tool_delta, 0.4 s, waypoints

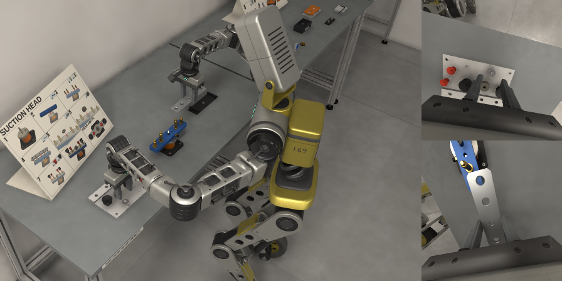R -31 1138 1436, 0 100 1, -82 0 57, 40. L -232 1198 993, 0 100 0, -58 0 -82, 39. Base. Camera 2118, 3 69 72, 100 -5 0

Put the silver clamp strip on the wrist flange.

R658476500500501498490 L500500500500500500500 B500500500
